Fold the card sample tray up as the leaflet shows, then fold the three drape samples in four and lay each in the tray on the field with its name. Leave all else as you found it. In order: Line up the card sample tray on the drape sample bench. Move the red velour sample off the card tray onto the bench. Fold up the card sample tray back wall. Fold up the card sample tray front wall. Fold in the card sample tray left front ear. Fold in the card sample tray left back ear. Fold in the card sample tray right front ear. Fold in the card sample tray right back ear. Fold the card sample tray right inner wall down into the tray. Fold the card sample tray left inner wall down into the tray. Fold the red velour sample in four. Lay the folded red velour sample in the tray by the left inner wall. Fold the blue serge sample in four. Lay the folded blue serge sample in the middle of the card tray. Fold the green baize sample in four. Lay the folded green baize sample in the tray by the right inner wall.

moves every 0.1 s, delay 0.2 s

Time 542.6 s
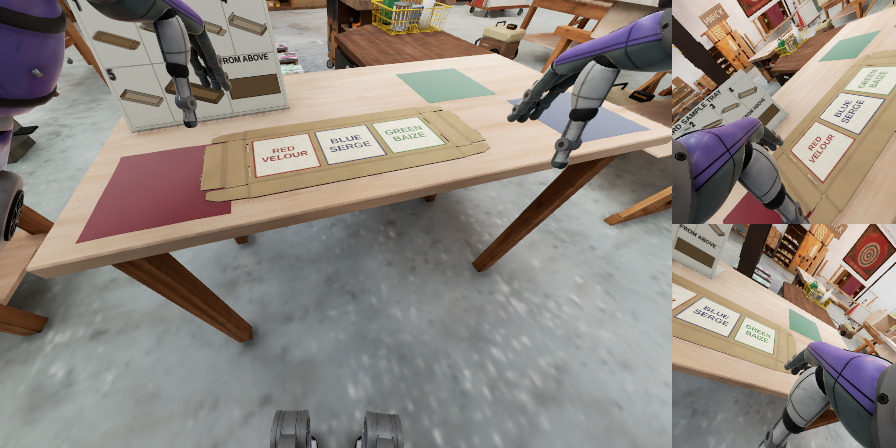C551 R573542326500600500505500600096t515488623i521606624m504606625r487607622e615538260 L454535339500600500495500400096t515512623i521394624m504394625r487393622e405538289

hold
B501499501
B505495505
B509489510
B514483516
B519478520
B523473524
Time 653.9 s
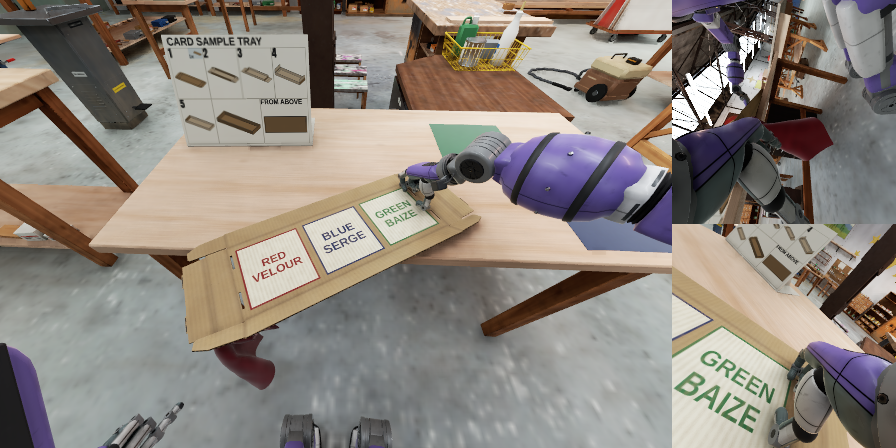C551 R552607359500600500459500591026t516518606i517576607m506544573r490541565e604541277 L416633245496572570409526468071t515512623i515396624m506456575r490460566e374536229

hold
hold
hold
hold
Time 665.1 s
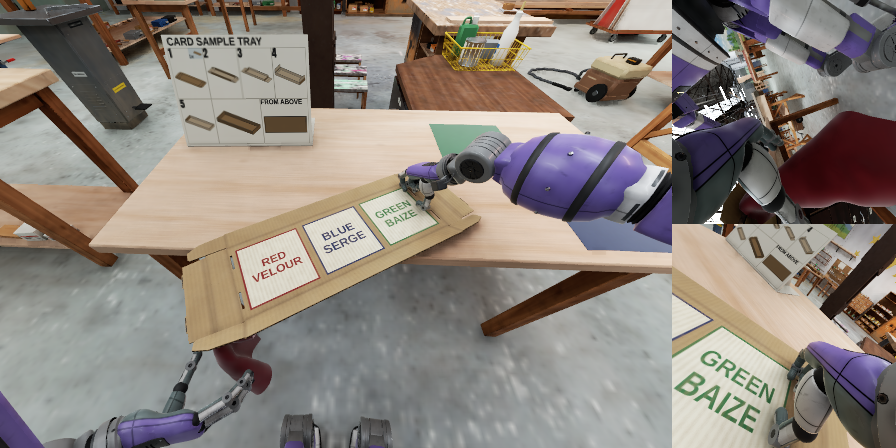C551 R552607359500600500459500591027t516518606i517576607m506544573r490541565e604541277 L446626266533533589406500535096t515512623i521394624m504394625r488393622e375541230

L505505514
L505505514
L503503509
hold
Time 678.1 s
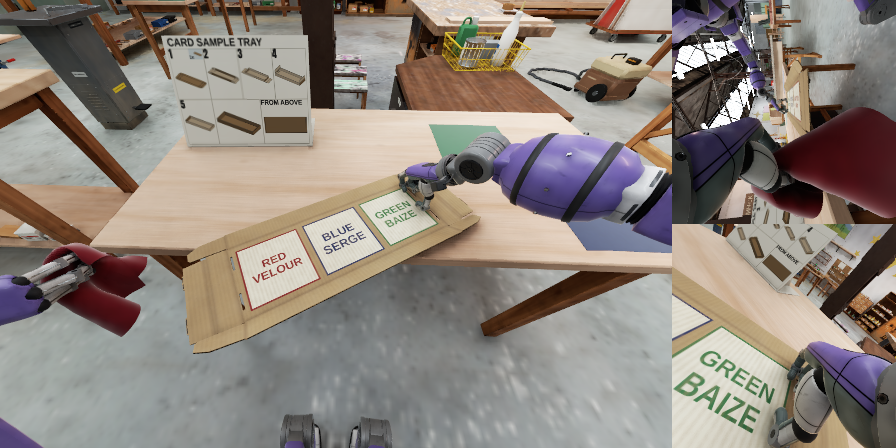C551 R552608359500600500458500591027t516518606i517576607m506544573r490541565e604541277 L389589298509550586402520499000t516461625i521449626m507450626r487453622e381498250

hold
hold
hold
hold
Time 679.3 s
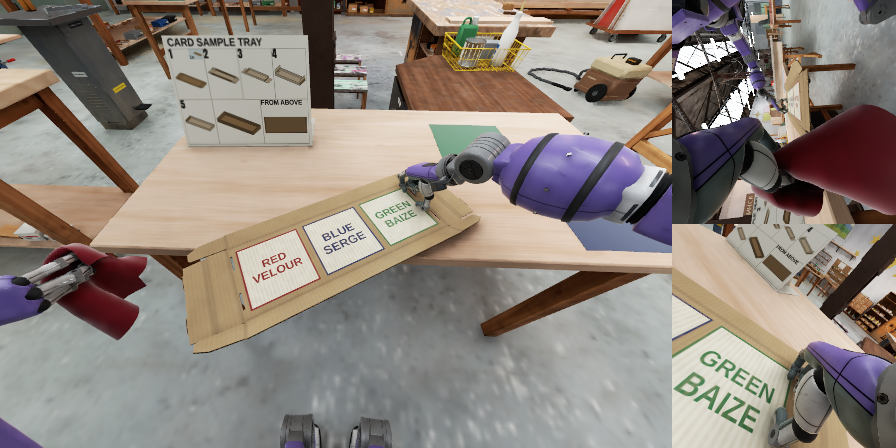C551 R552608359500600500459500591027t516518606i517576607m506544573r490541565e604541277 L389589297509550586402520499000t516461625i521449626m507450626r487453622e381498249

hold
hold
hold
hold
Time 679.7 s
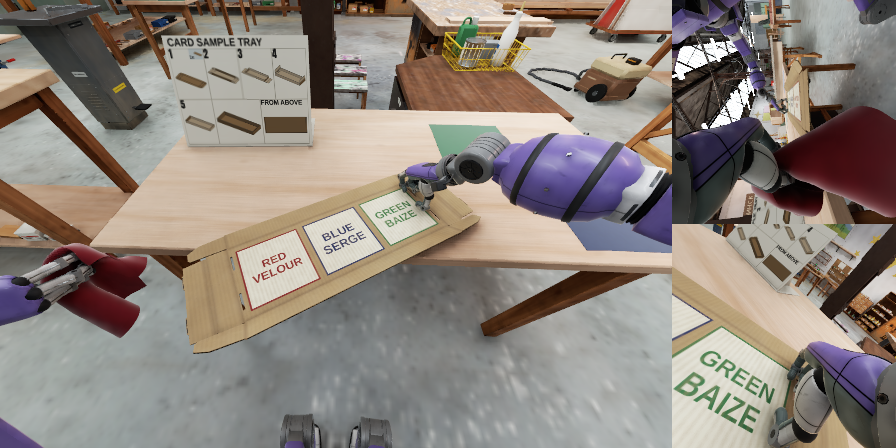C551 R552608359500600500459500591027t516518606i517576607m506544573r490541565e604541277 L389589297509550586402520499000t516461625i521449626m507450626r487453622e381498249

hold
L500498500499499500500
L501489502499497499500
L503478504500495498500
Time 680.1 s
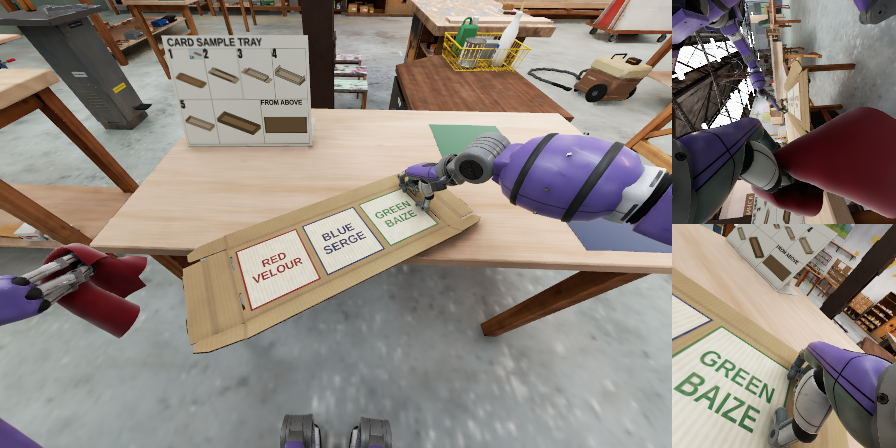C551 R552608359500600500459500591027t516518606i517576607m506544573r490541565e604541277 L389588297509550586402520499000t516461625i521449626m507450626r487453622e382498250

L504472505500494498500
L504470505500494499500
L504472505500494499500e517475502
L504473506500494498500e517477502
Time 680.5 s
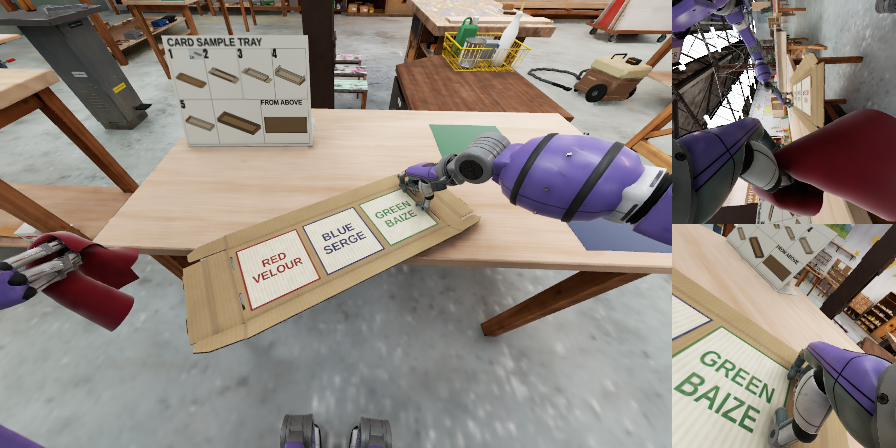C551 R552608359500600500459500591027t516518606i517576607m506544573r490541565e604541277 L390580299504550586403522492000t516461625i521449626m507450626r487453622e385491250

L505472506500494498500e517476500
L505472507500495498500e517477498
L504475509500495498500
L504477512500496499500e513483492
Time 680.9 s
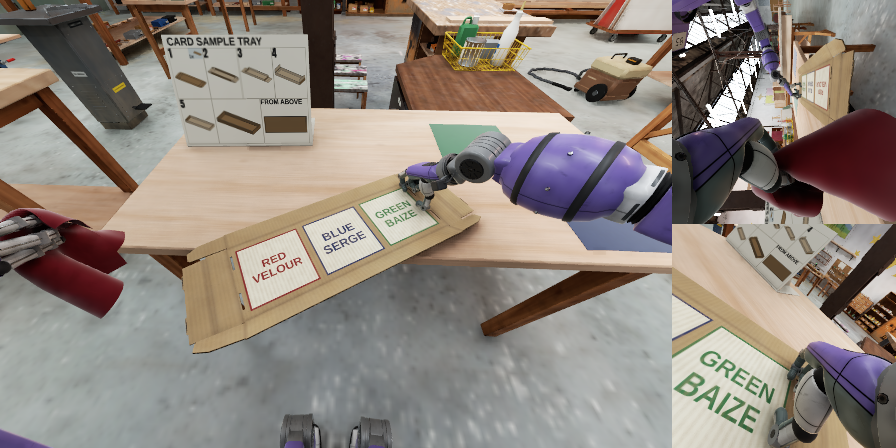C551 R552608359500600500459500591027t516518606i517576607m506544573r490541565e604541277 L392566301497551586404524483000t516461625i521449626m507450626r487453622e394478250

L504480516e509486487
L504481519e506490484
L504482521e504492485
L504481522e503493485
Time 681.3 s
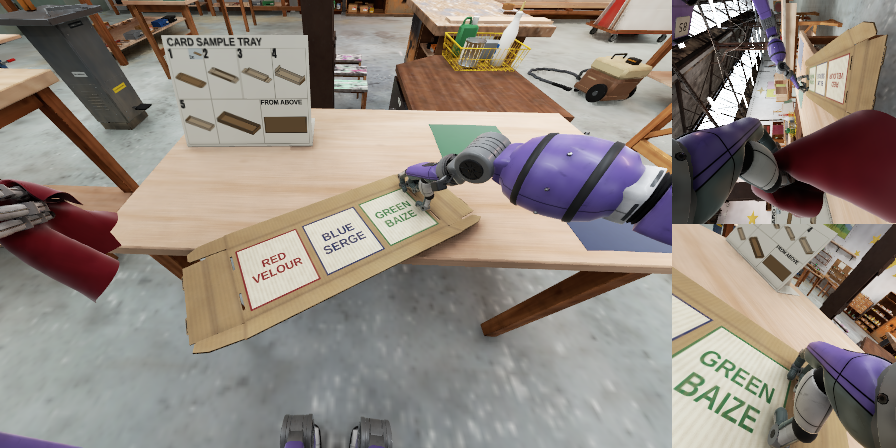C551 R552608359500600500458500591027t516518606i517576607m506544573r490541565e604541277 L394558307495551586405525479000t516461625i521449626m507450626r487453622e398472245

L505481521e502495486
L506481521e502496486
L505481521e501498487
L505483522e498500489
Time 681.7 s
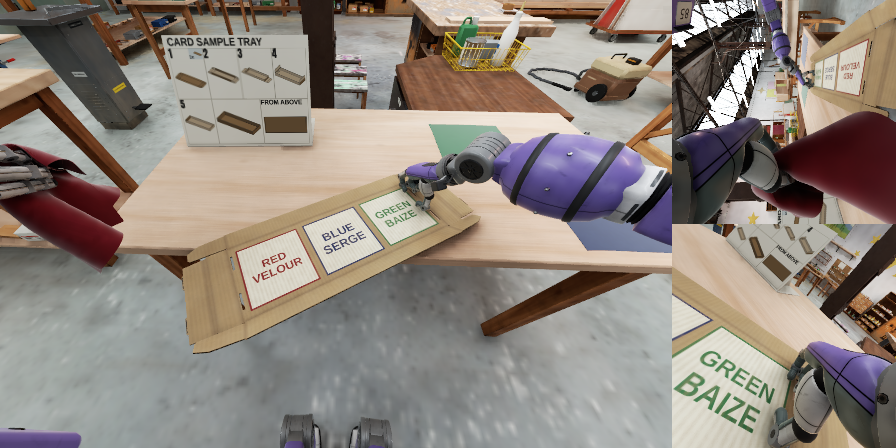C551 R552608359500600500459500591027t516518606i517576607m506544573r490541565e604541277 L395551315495551586405525480000t516461625i521449626m507450626r487453622e399470241

L504489524e493505493
L504496526e488511497
L503500526e486515500
L504501527e485516501
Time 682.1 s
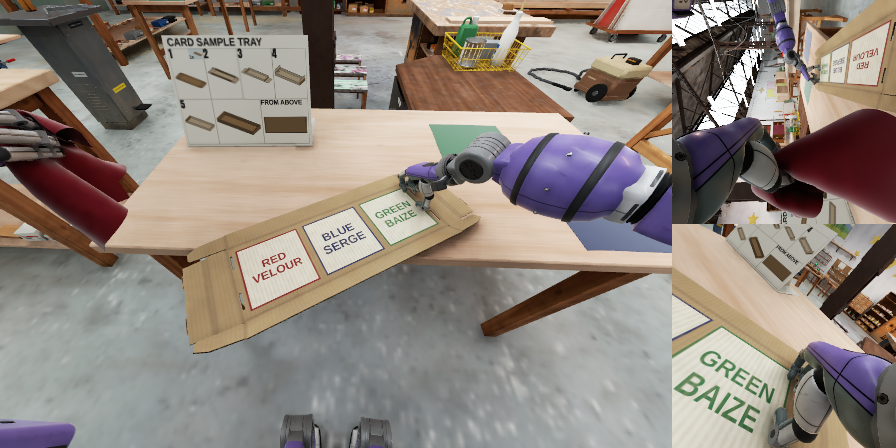C551 R552608359500600500458500591027t516518606i517576607m506544573r490541565e604541277 L398545326495551586405525480000t516461625i521449626m507450626r487453622e397471237

L504500527e486516504
L504500528
L504501528
L504501529
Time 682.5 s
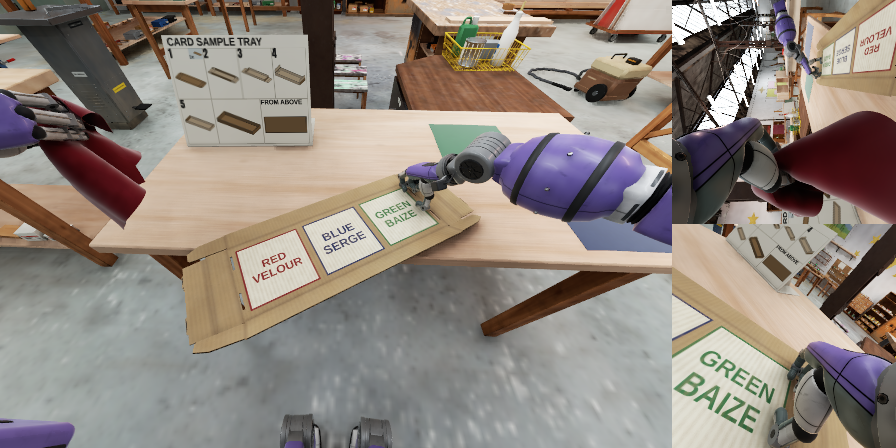C551 R552608359500600500459500591027t516518606i517576607m506544573r490541565e604541277 L399545337495551586405525480000t516461625i521449626m507450626r487453622e392477239

L504501529
L504501529
L504501529
L504501530e502508524
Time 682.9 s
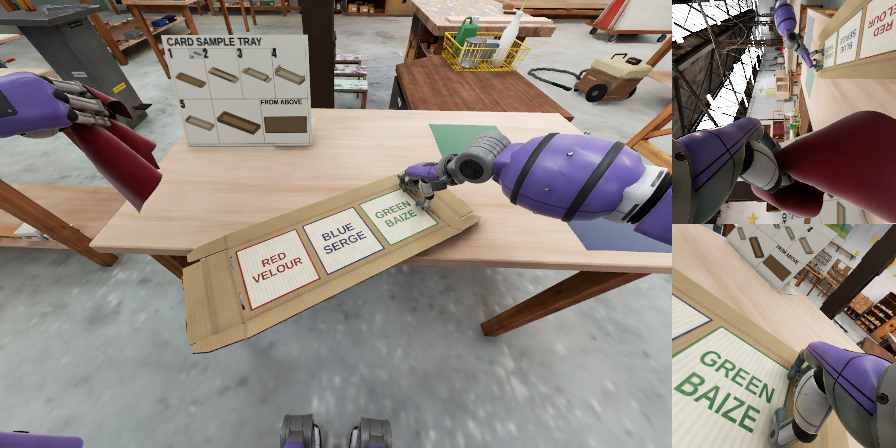C551 R552608359500600500459500591027t516518606i517576607m506544573r490541565e604541277 L401546348495551586405525480000t516461625i521449626m507450626r487453622e390481245

L504501529e504507524
L505501528e505507523
L505501527e505508523
L504501527e506507523
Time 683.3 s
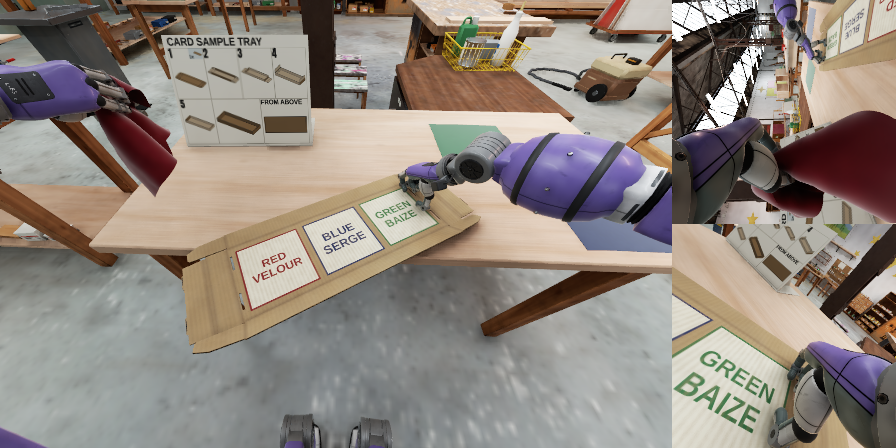C551 R552608359500600500459500591027t516518606i517576607m506544573r490541565e604541277 L403546360495551586405525480000t516461625i521449626m507450626r487453622e391484255

L503500527e507507523
L504500527e509507524
L504501527e510508523
L505501528
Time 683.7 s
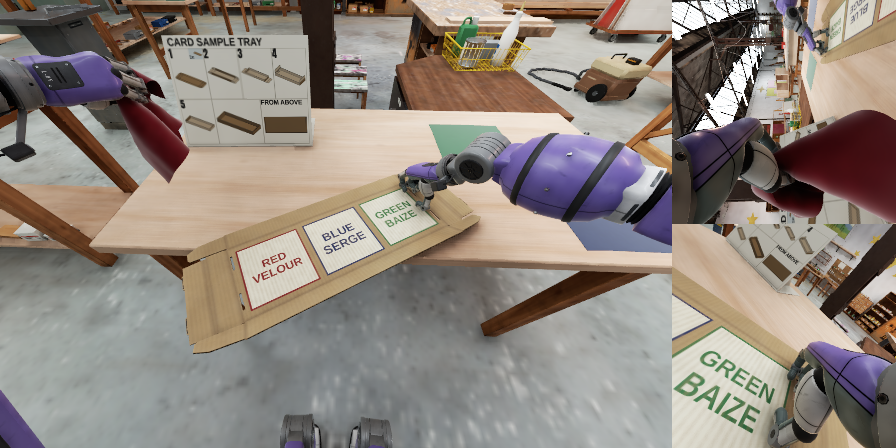C551 R552608359500600500459500591027t516518606i517576607m506544573r490541565e604541277 L405546373495551586405525480000t516461625i521449626m507450626r487453622e395488267

L505501528
L505500528e507515520
L504501528e505518518
L502502525e505518517
